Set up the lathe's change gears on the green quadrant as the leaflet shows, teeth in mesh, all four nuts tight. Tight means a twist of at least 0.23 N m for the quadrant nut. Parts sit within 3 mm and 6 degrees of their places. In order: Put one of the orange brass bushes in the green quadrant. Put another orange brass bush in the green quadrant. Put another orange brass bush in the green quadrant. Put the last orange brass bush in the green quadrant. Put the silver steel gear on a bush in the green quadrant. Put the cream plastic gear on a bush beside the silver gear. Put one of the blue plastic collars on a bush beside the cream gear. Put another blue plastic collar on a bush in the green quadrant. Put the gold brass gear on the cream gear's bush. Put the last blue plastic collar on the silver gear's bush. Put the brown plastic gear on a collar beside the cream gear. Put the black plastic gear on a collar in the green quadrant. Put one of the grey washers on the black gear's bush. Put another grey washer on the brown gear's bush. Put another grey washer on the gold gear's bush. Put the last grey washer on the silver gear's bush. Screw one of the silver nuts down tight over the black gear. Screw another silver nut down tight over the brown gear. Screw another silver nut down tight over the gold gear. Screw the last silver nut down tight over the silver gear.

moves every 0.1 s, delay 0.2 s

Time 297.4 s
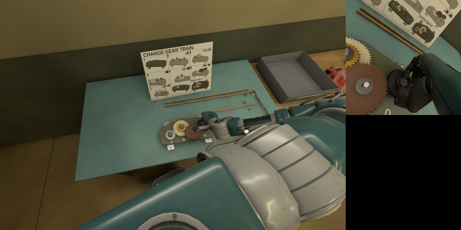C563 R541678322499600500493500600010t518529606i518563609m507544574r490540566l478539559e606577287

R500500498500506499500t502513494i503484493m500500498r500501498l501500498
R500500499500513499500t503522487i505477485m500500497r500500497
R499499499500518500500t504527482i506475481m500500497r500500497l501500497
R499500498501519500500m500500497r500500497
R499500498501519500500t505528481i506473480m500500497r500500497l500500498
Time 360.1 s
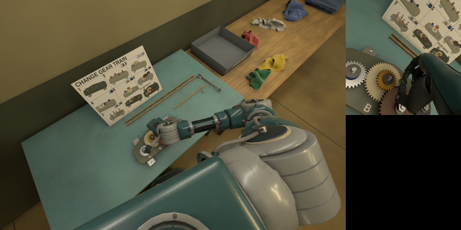C563 R473672305500600500429500571005t518533606i518561608m506545563r490543556l478542551e572609302

Rt500503499i501494497
hold
hold
R500501499502500503500
R501505498507500508500
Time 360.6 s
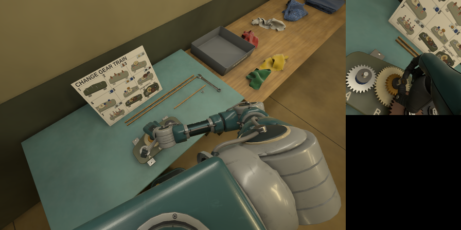C563 R470674302500600500429500570005t518532606i518560608m506545563r490543556l478542551e568612301

R502508497509500510500
R501506497506500507500
R500503499
R499503499
R499502499
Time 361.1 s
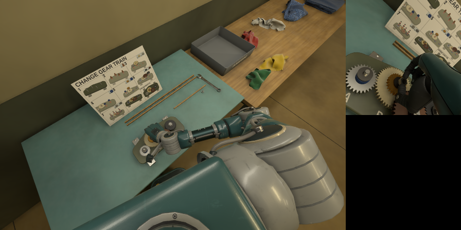C563 R470676303489599510429485569005t518532606i518560608m506545563r490543556l478542551e572613297

R499501499
R499501500
hold
R498500501
hold
R498501501499500499500
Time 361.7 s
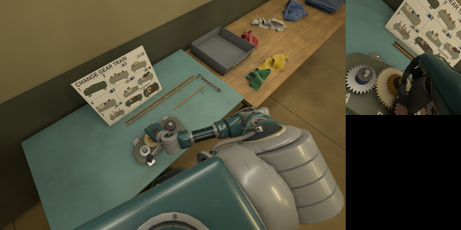C563 R470677303489599510429485569005t518532606i518560607m506545563r490543556l478542551e572613297

R498500500496500496500
R499500500494500494500
R499500500494500493500
R499501499495500494500
R500500499497500496500
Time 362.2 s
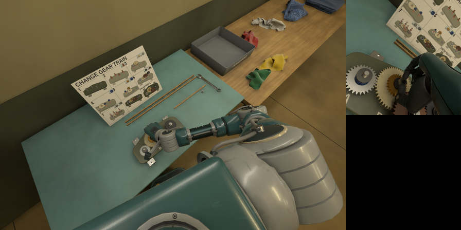C563 R469677303493600505429492570005t518532606i518560608m506545563r490543556l478542551e570613299

R500501498
hold
hold
Ri500496498
Rt500501499i500498499
R501501498t500499500i501500500
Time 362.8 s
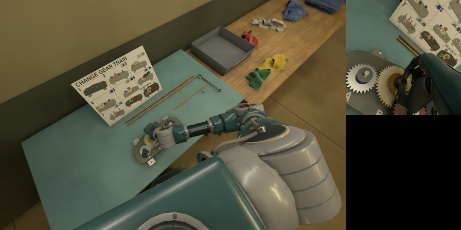C563 R470677303499600500429500570005t518532607i519560607m506545563r490543556l478542551e568613300

Ri500501500
Rt500498500i500502500
Rt500497500i500502500
Rt500495500i500505500m500500501
Rt498491500i498511500m500499505r500499502l500499501
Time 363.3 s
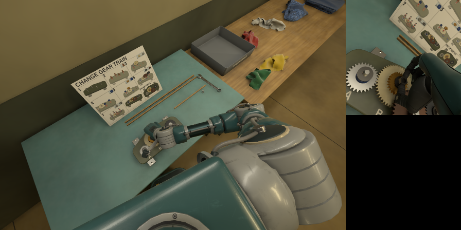C563 R470678303500600500429500570008t518531607i518562608m506545563r490543556l478542551e568613300

Rt498488502i498513500m500499506r500498506l501498505
Rt497492500i498509500m500500506r500499505l501497505
Rt499497500m500500506r500499503l501498505
Rt500500499m500500505r500498503l500499504
Rr500498503l500500503
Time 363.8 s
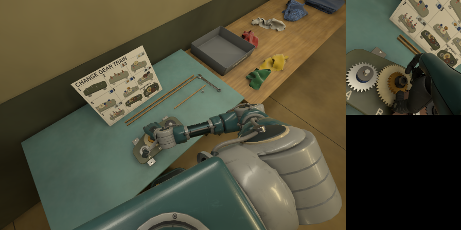C563 R470678302500600500429500570027t516518608i516576608m506544569r490541561l479540555e568613300

R501499496r500500502
R504499493r500500502
R509500491
R513501492r500501502
R513500494r500501501
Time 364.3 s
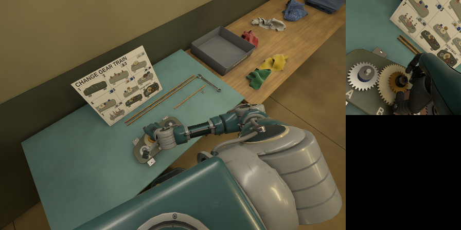C563 R471677301499600500429500570028t516518607i516577608m506544574r490540564l478539559e569613300

R510500497
R508501495i501497499
R508501492i501496499
R507500488i501495499
R505500486
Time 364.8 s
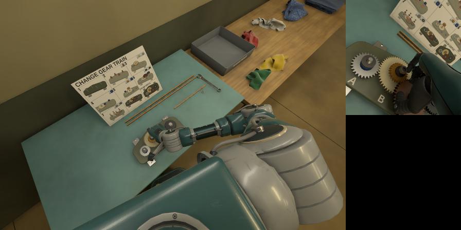C563 R476678299499600500429500570029t516518607i516579608m506544574r490540566l478539559e574611298

R501500486
R498500487
R493501489
R490501493
R489502498i500501501e490504504
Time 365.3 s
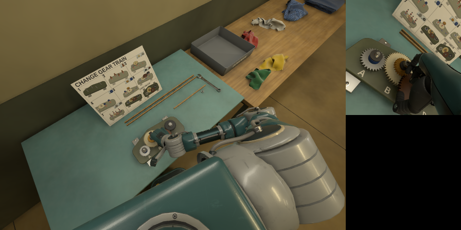C563 R478677294499600500429499570027t516518607i516575607m506544574r490540566l478539559e575612295

R489503502i500502502
R489503506i499504502
R491503508
R494503510i499505502
R498502510
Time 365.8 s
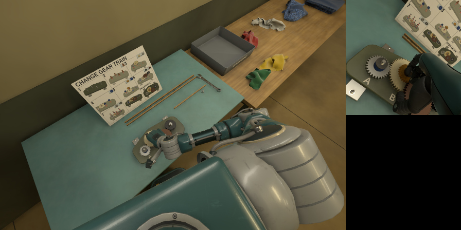C563 R474677293498600500429499570025t516518607i517573606m506544574r490540566l478539559e571614296

R502501510i499504501
R505501510
R507501509i498502500
R509501506i498499499
R509501502i499497499
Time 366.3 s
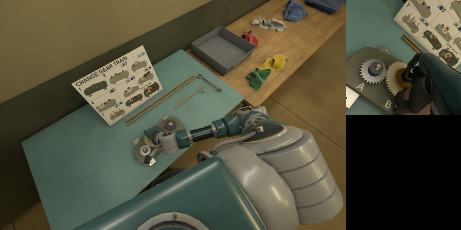C563 R473678298499600500428499570029t516518607i517580609m506544574r490540566l478539559e571613298

R509500499i500496499
R508500496i500495499
R507499493i500495499
R505500490i500496499
R504500487
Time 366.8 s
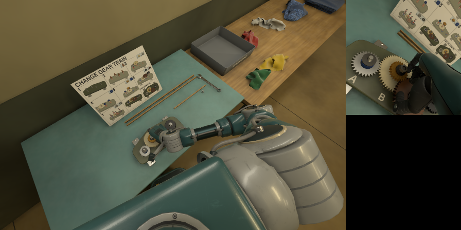C563 R477678299499600500429500570029t516518607i516578608m506544574r490540566l478539559e574611297

R501500486i500497499
R497500487
R493501488e494504500
R490502491
R488503497i499501501
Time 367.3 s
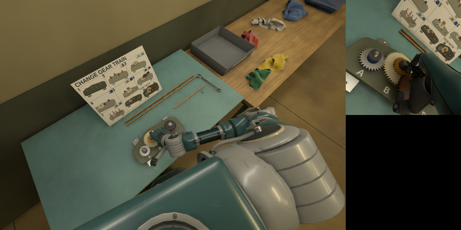C563 R478677295499600500429499571026t516518607i516575607m506544574r490540566l478539559e576612295

R487503501i499503502
R489504505
R491504507i498504502
R494503509i498505502
R497502510
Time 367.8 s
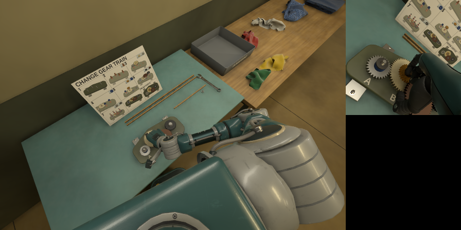C563 R473677294498600500429499570026t516518607i517573607m506544574r490540566l478539559e571614296

R501501510
R504499510
R505500508
Ri499499499
Ri500497499
